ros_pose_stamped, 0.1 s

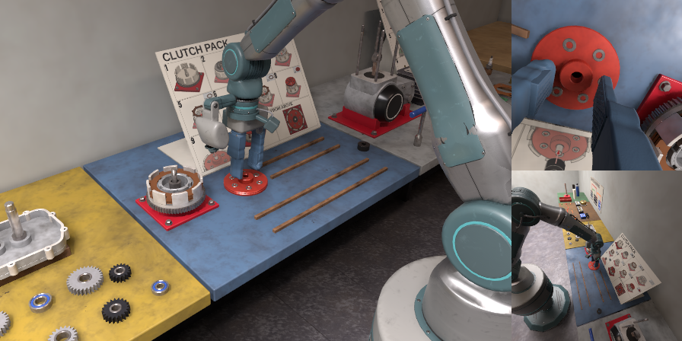R 573 -21 43, -1 11 -99, 0 99 11, 43. Base. Camera -58 589 584, 59 -62 -52, -72 -69 1
pose: {position: {x: 0.5734, y: -0.0211, z: 0.0430}, orientation: {x: -0.001, y: -0.999, z: -0.053, w: 0.003}}
gripper: {position: 0.0428}
base: {forward: 0.0000, left: 0.0000, turn_left: 0.000}

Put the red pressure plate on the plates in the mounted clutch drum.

pose: {position: {x: 0.5723, y: -0.0210, z: 0.0398}, orientation: {x: -0.001, y: -0.999, z: -0.054, w: 0.003}}
